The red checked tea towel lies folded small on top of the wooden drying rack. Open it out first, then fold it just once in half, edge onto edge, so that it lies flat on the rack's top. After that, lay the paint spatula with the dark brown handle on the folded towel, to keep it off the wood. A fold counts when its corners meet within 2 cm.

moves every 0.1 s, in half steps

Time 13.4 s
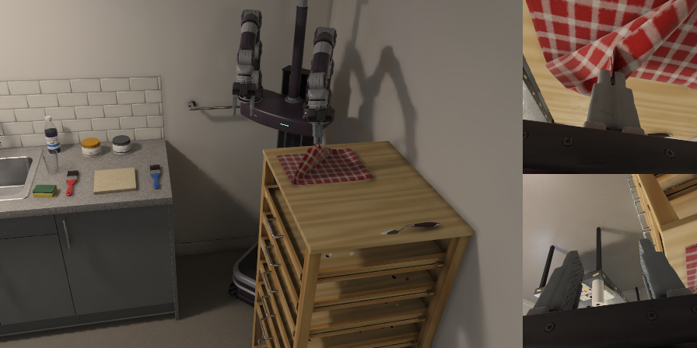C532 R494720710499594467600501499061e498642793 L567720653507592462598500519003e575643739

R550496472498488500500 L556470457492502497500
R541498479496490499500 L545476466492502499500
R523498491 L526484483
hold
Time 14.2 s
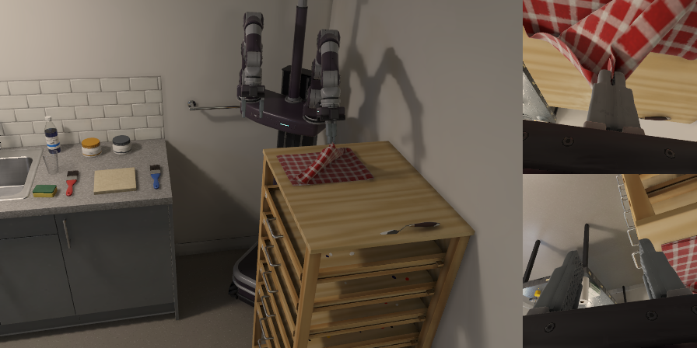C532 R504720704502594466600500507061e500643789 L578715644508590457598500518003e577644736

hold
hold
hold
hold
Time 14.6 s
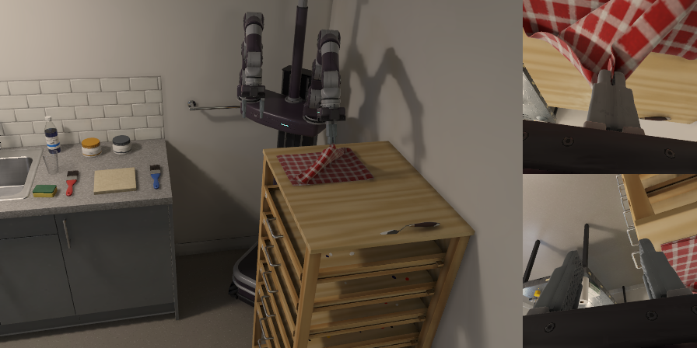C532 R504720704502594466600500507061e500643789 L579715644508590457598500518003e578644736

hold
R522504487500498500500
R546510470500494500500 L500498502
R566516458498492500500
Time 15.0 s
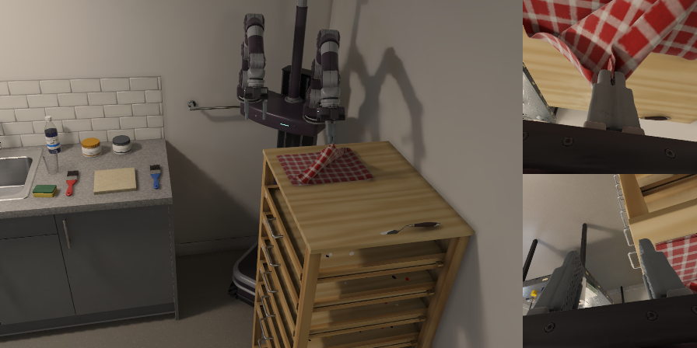C532 R509721700503594466600500509061e502645785 L578715644508590457598500518003e577644736

R577518450498492498500
R582518448498490498500
R581518450496490499500
R579518450496490499500
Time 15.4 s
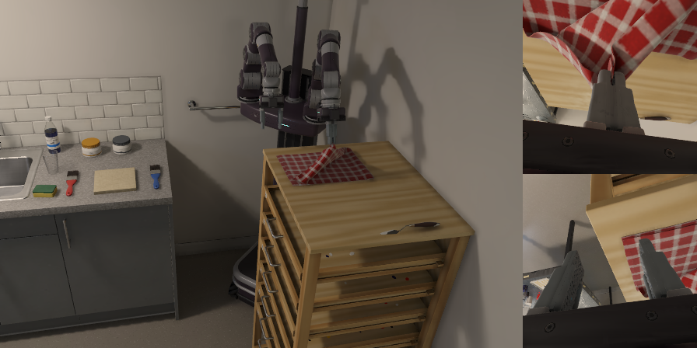C532 R524725690505594466599500515061e508651774 L579715644508590457598500518003e577644736

R577518450496490497500
R566516456496492497500
R553512467496494497500
R530506484
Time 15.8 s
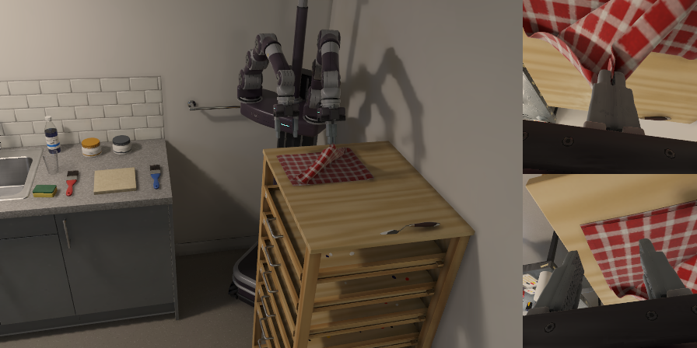C532 R540729679508593465598500521061e515660764 L579715644508590457598500518003e577644736

hold
R499498504
hold
hold
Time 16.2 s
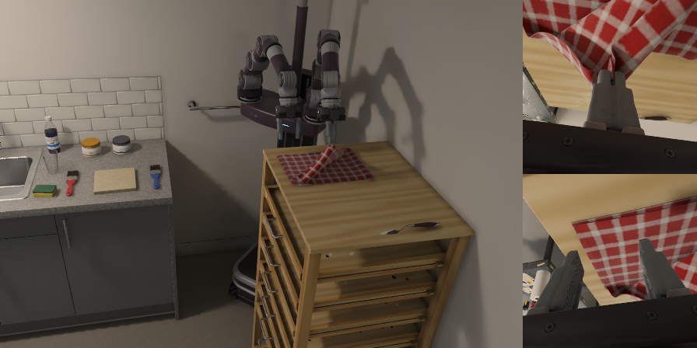C532 R542729678508593464598500521061e516660764 L578715644508590457598500518003e577644736

R500498502
hold
R501504496
R500518484
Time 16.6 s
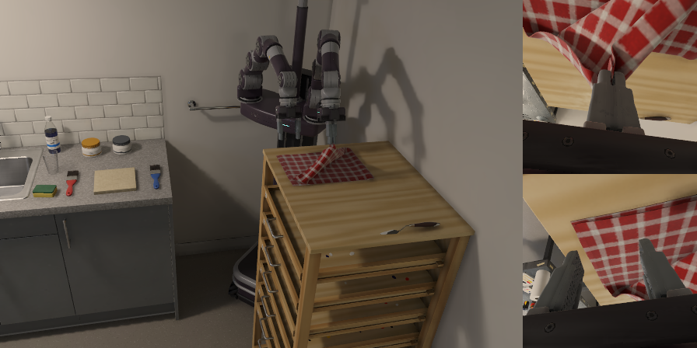C532 R542730677508593464598500521061e516661763 L579715644508590457598500518003e577644736

R501530474
R502534468498498500500
R502536468
R501536474
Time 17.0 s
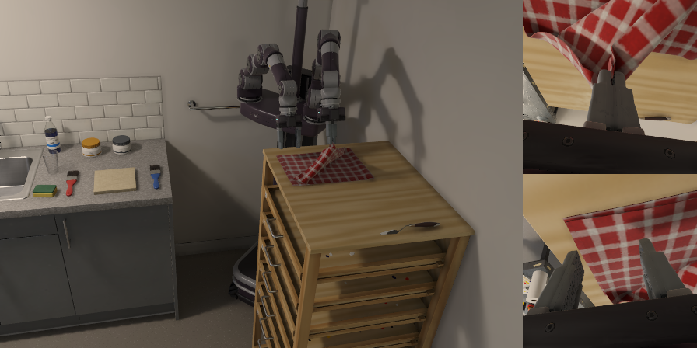C532 R542737670509593464597500522061e517669756 L579715644508590457598500518003e577644736

R500534486
R501530496
R500522502
hold
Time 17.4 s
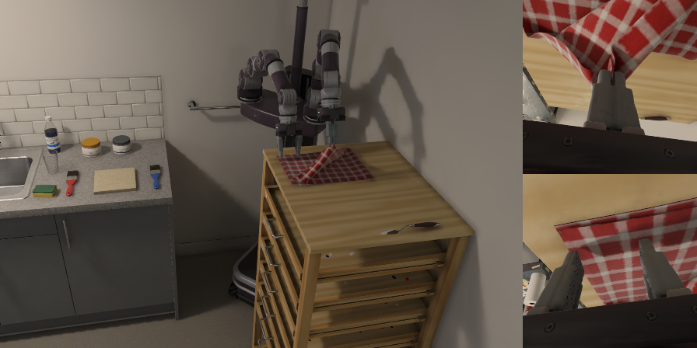C532 R543744668509593464597500522061e518673753 L579715644508590457598500518003e577644736

hold
hold
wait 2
R499496506
hold
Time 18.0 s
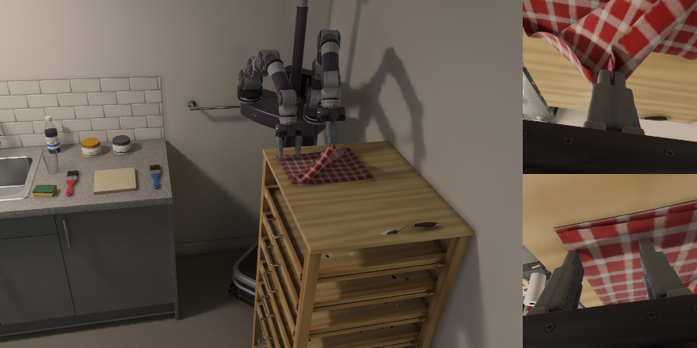C532 R543744668509593463597500522061e518673753 L579715644508590457598500518003e577644736

R499498506
hold
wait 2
R499500504
R499502504
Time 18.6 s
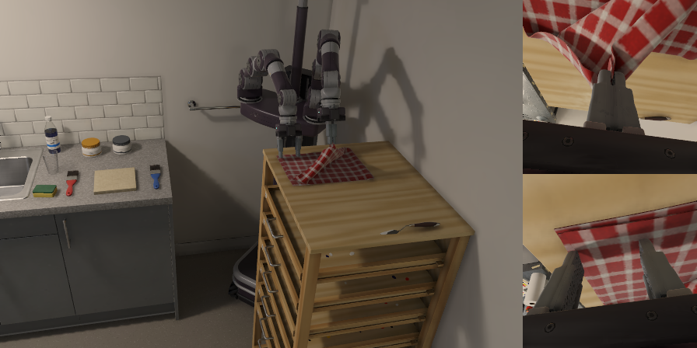C532 R543744668509593463597500522061e518673754 L579715644508590457598500518003e577644736

R499504504
R497506504
R497506504
R499498504
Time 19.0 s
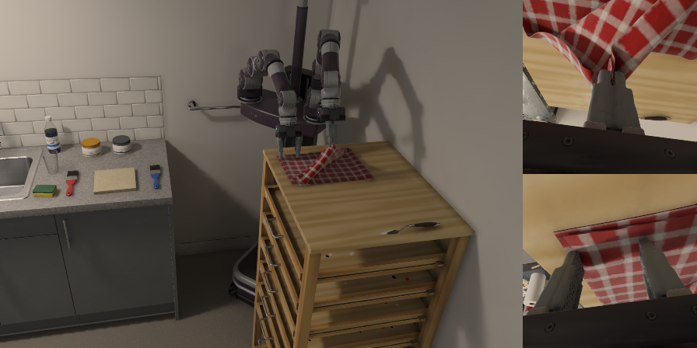C532 R543745668509593463597500522061e518673753 L579715644508590457598500518003e577644736

hold
hold
hold
hold
hold
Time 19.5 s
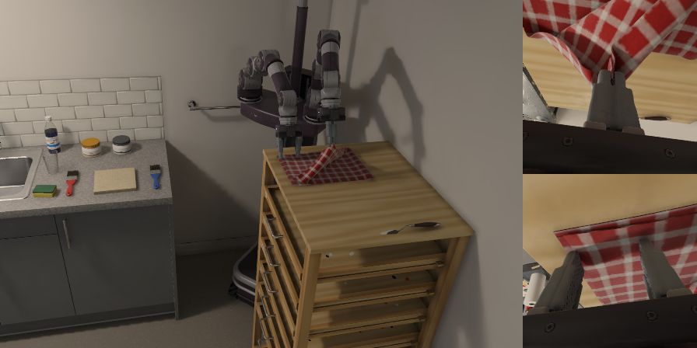C532 R543745668509593463597500522061e518673753 L579715644508590457598500518003e577644736

hold
R497498504
hold
hold
hold
hold
hold
R499498504
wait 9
R499496504
hold
hold
hold
hold
hold
hold
R499498504500500502485
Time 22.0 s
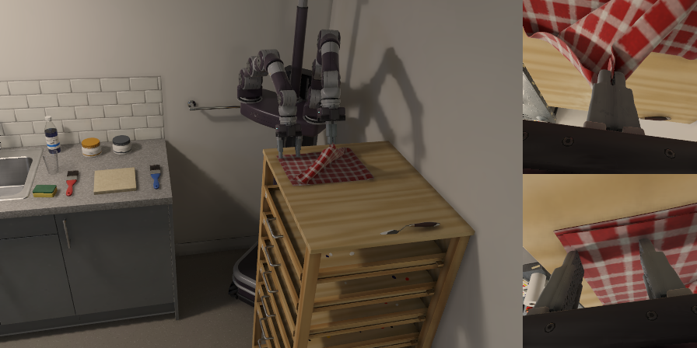C532 R543745668509593463597500522061e518673753 L579715644508590457598500518003e577644736

hold
hold
hold
R497498504500500500484
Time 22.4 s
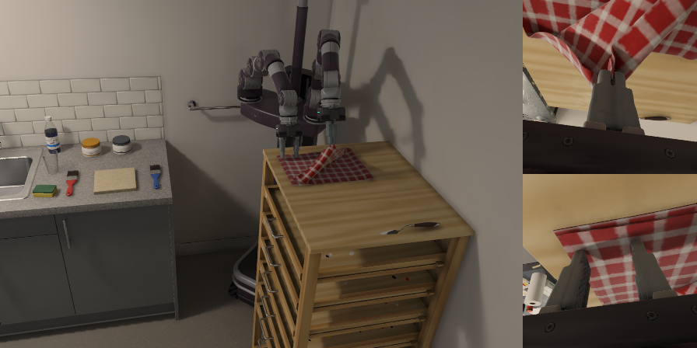C532 R543745668508593463597500522046e518673753 L579715644508590457598500518003e577644736

hold
hold
hold
R499498504500500500490
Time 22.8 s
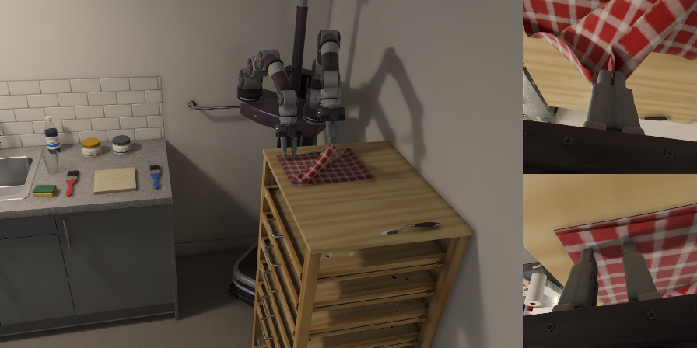C532 R543745668508593464597500522030e518673753 L579715644508590457598500518003e577644736

R499496504500500500490
R499496504500500500495
hold
hold
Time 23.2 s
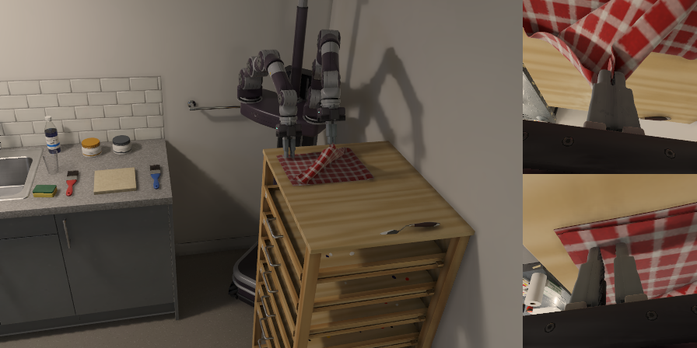C532 R543745668508593464597500522015e518673753 L579715644508590457598500518003e577644736

R499498504498500500485
hold
R499496504
hold
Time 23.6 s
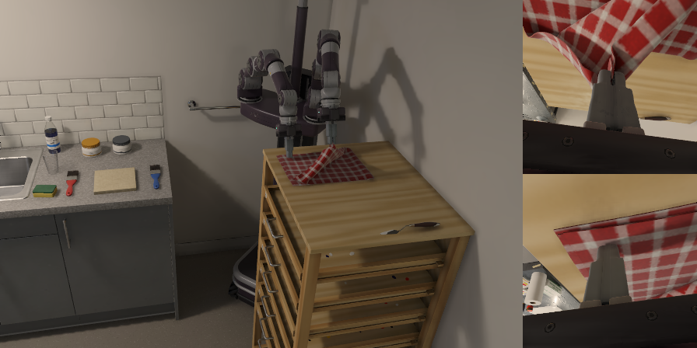C532 R543745668508593463597501522000e518673754 L579715644508590457598500518003e577644736

hold
hold
R497494508500500498528
R496492512502502498540
R497492510502502500540
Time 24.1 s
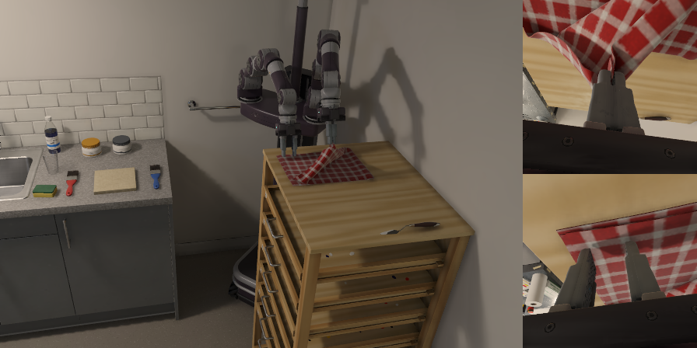C532 R542744669508593464598500521043e518672754 L579715644508590457598500518003e577644736

R499496506500500500527
hold
hold
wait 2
R499500506
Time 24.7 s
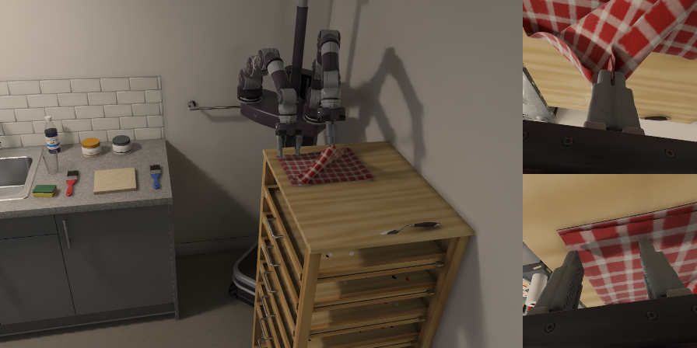C532 R542744669508593464598500522061e518672754 L579715644508590457598500518003e577644736

hold
R499502504
hold
R499502504
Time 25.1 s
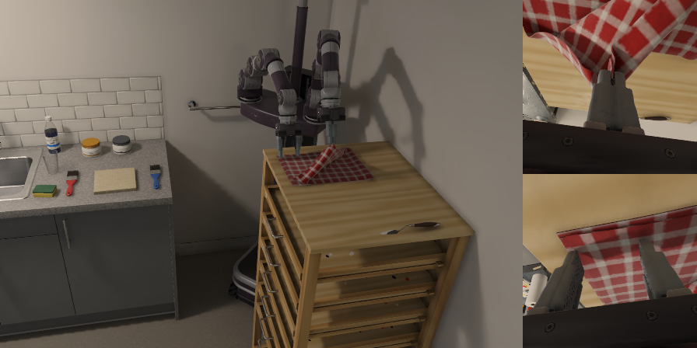C532 R542745669508593464598500522061e518672754 L579715644508590457598500518003e577644736

R499502504
hold
R497502504
hold
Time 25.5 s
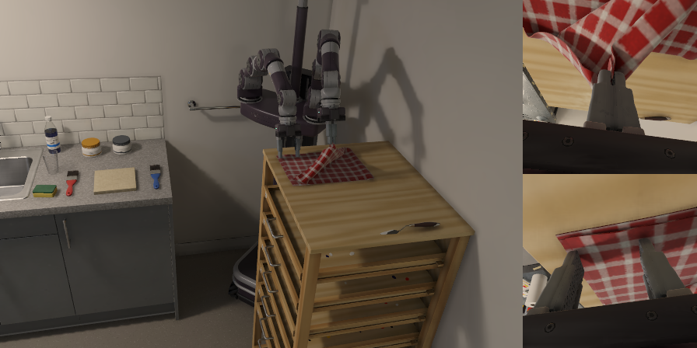C532 R542745669508593464598500522061e518672754 L579715644508590457598500518003e577644736

R499502504
R499498504
hold
hold
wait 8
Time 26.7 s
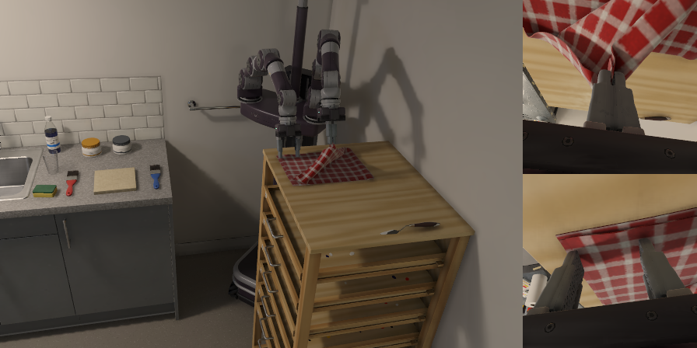C532 R542745669508593464598500522061e518672754 L579715644508590457598500518003e577644736

R499498504500500500490
R499498504500500500490
R499498504500500500494
hold
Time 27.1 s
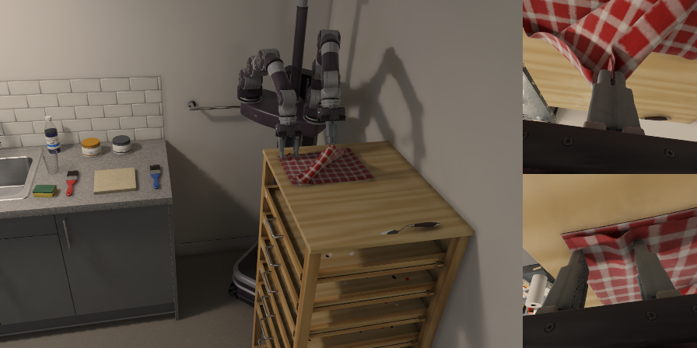C532 R542745669508593464598500522045e518672754 L579715644508590457598500518003e577644736

hold
hold
R499498504498500500490
R499498504498500500490
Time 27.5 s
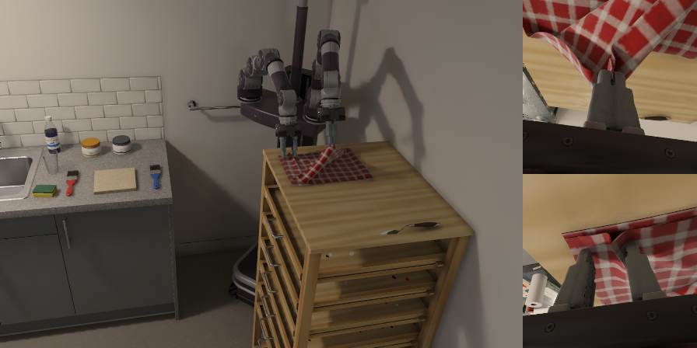C532 R542745669508593463598500522035e518672754 L579715644508590457598500518003e577644736

R497498504500500500494
hold
hold
hold
R499498504500500500490
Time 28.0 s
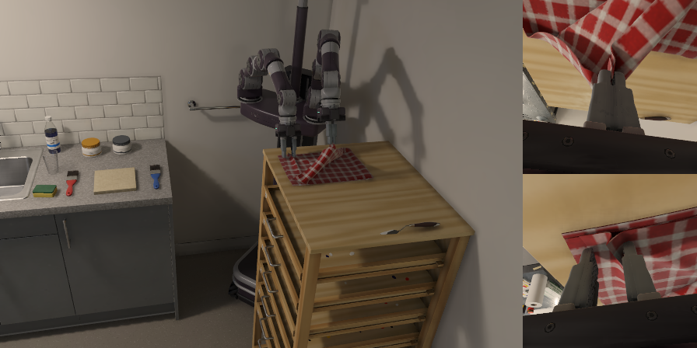C532 R542745669508593464598500522029e518672754 L579715644508590457598500518003e577644736

R499498504500500500490
R499496504500500500495
hold
R499498504
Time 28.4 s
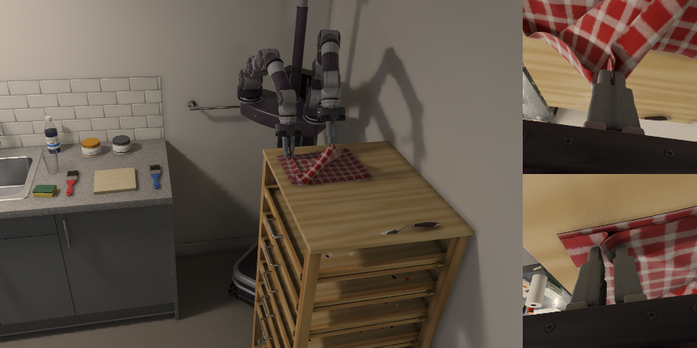C532 R542745669508593464598500522014e518672754 L579715644508590457598500518003e577644736

hold
R499498504500500500493
R499496504500500500493
R499496504498500500495
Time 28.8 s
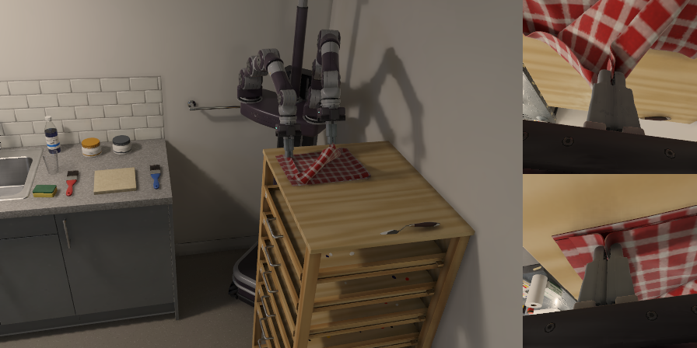C532 R542745669508593464598500522004e518672754 L579715644508590457598500518003e577644736

hold
R497498504500500500500
hold
hold
R499498504
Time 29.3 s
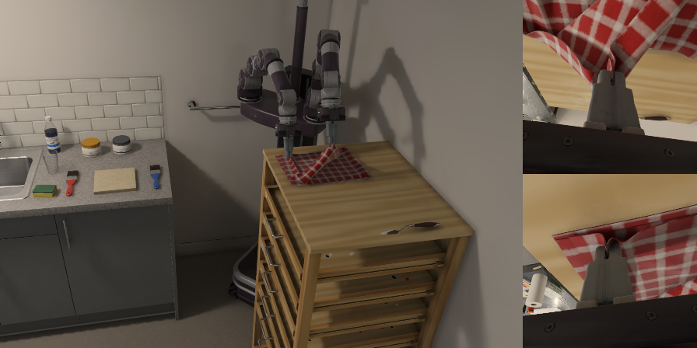C532 R542745669508593464598500522002e518672754 L579715644508590457598500518003e577644736

hold
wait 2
R483468506494502499500 L500478512496502499500
R467436508488506498500 L501458522492504499500
R456414512486508498500 L500442530488506498500
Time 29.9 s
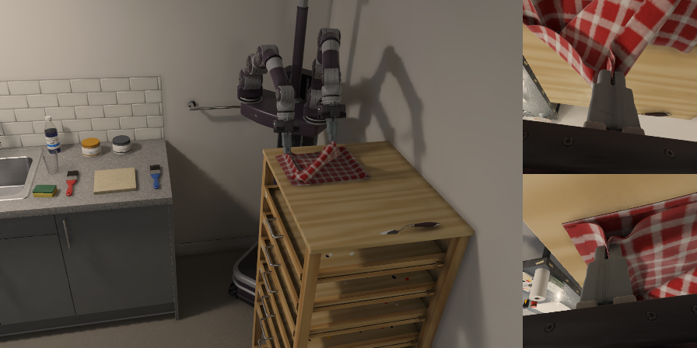C532 R539739669508591459598500520002e516667757 L579711645507589455599500516003e578643740

R450408514484508500500 L502436533486506500500
R450406512484508500500 L502436531486506500500
R453408508484508500500 L503440527488506498500
R451408506484508500500 L503440525488506498500
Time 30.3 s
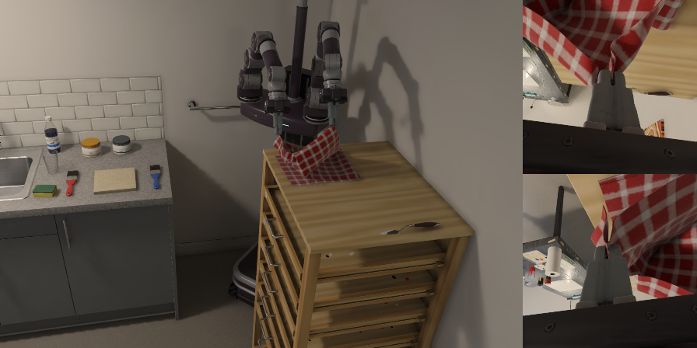C532 R529719671506585448599501514002e510656767 L579698652505583445599501512003e579639751

R451408506484508500500 L503440527488506498500
R450406510484508500500 L502438529488506498500
R450404512482508498500 L502436533488506500500
R450406512482510498500 L502438533488506500500
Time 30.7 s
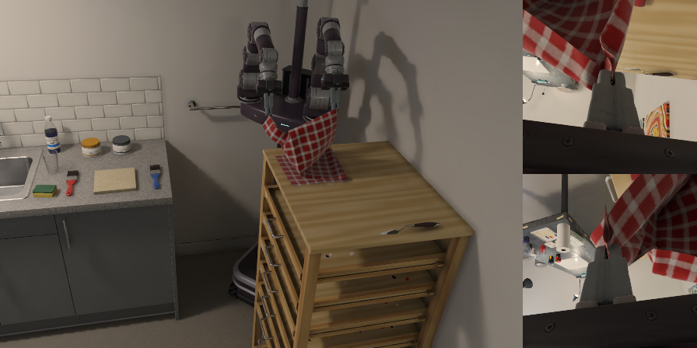C532 R520702671504579439600502509002e505649776 L580687656504579439600501507003e579638762

R450406512484510500500 L502438531488506498500
R450406510484508500500 L502438529488506498500
R451408508482508500500 L502438529488506498500
R450404510482508500500 L500438528486508498500
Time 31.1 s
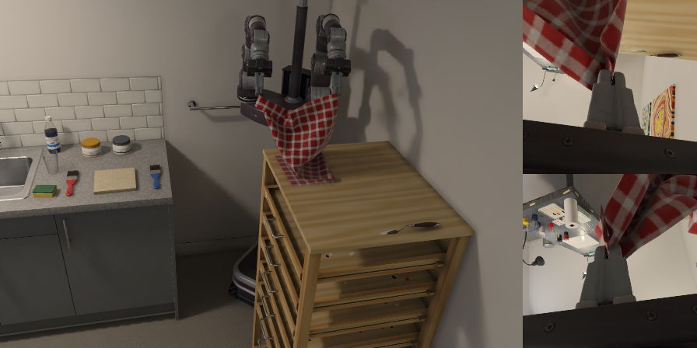C532 R508679673501569428600501502002e502645783 L581672663501572431600501502003e579638771

R450406514482510500500 L496438530486508500500
R451406520482510500500 L492438531488508500500
R452412528482510502500 L488436531486508500500
R452414540482510502500 L481430534484510502500
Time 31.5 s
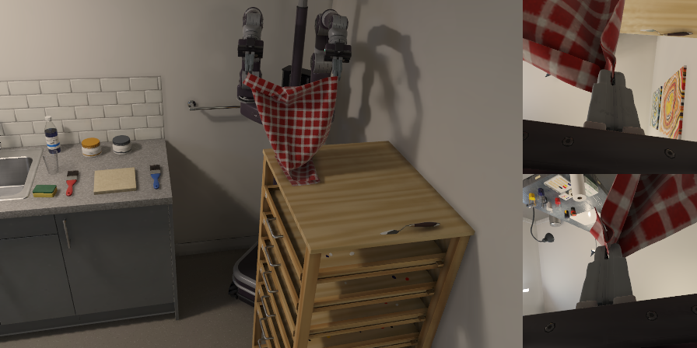C532 R497659676496559420600501495002e499642790 L579659668496564424600501496003e579639779

R455416551481512504500 L473426537483512504500
R456420559481514504500 L464422540481512506500
R459426563483514504500 L459424539481514506500
R459426567483512506500 L457426537481514506500
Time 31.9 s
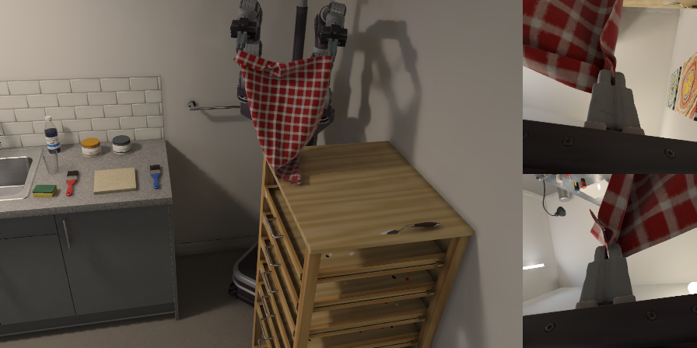C532 R489644686489549414599501488002e498639802 L573645675489555417599502488003e579640787

R459426567483512506500 L455426534481514506500
R461428565483514506500 L455426534481516506500
R461426565483514506500 L455426534481516508500
R459426565483514504500 L455426536481516508500
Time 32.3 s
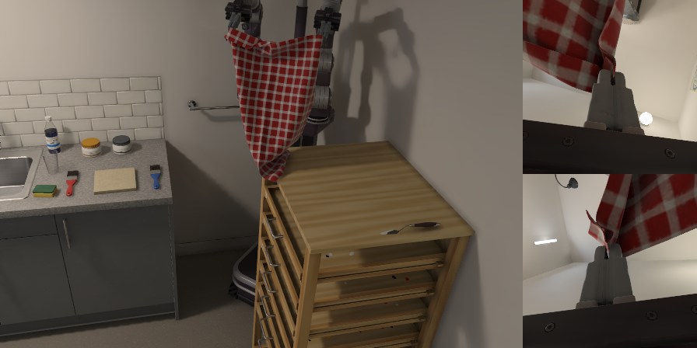C532 R479627701478535409597503477002e499638815 L563627683476541412597504476003e581641791

R459426567483514504500 L455426536481516506500
R459426567481514506500 L455426536481514506500
R459428565483512506500 L455426536481514508500
R461428565483512506500 L455426536481516508500
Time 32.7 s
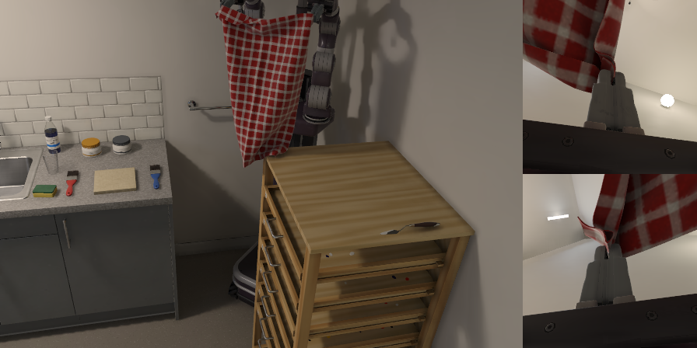C532 R471613714470524408595503469002e501638824 L554613690467529410594504467003e586642791

R461426565481514506500 L455428534481516506500
R459426565481514506500 L455428534479516505500
R459428565483514506500 L453430534481516506500
R455440569485516504500 L449438538483516506500
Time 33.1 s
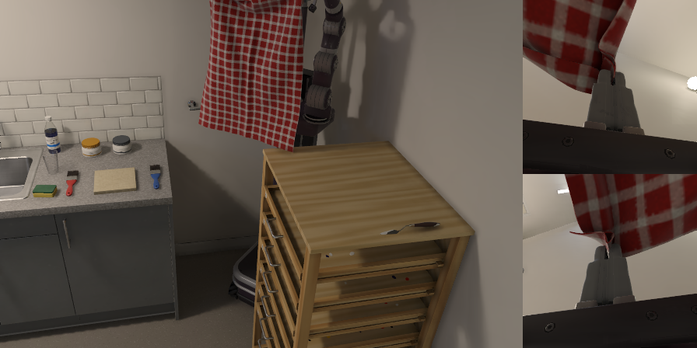C532 R463597729461510409592502461002e504639828 L545597697456515411590502456003e591641787

R449462566490516501500 L445460537488516502500
R447514553503516494500 L442512529499516496500
R447564537518516488500 L441562518511516491500
R450590526524514485500 L444588513518514488500
